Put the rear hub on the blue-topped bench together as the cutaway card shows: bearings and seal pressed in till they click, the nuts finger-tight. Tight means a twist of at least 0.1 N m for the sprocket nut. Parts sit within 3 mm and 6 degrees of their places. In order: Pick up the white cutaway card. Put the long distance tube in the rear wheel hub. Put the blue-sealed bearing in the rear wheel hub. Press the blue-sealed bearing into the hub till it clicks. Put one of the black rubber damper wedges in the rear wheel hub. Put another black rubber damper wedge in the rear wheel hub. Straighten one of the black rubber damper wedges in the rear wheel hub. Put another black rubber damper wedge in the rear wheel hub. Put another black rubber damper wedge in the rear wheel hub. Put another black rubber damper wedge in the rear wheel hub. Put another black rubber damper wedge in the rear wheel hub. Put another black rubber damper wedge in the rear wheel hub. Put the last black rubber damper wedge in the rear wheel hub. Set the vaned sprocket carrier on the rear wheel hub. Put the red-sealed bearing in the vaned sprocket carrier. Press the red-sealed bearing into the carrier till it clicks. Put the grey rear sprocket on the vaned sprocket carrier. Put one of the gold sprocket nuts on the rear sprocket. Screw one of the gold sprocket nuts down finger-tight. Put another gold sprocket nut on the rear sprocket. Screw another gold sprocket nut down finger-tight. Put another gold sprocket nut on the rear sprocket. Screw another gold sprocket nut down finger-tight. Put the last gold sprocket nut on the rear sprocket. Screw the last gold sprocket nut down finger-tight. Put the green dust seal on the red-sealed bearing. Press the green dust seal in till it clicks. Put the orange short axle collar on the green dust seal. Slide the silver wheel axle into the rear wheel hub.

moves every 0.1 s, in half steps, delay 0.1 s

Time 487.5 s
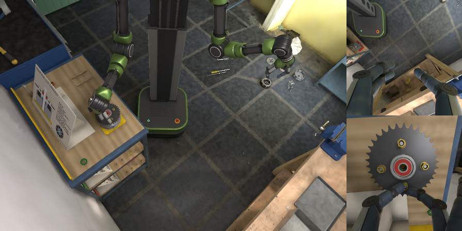C563 R420800396502600497568497427054t500488643i512604628m488514641e452738468 L660744440500600500600500499040t500529645i512472647m488472646e586738482

Rt500481502m500508502
Rt500482500m500504503
Rm500500503
Rt500498500m500499503
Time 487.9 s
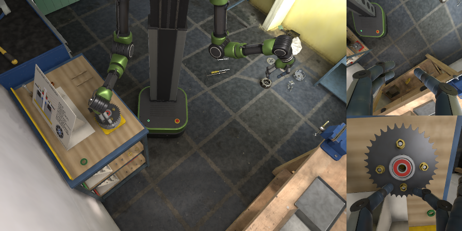C563 R421801396502600497568496427082t500464645i512604628m488522643e452738469 L660744440500600500600500498040t500529645i512472647m488472646e586738482

Rt500508500
Rt500513500m500500502
Rt500513499
hold
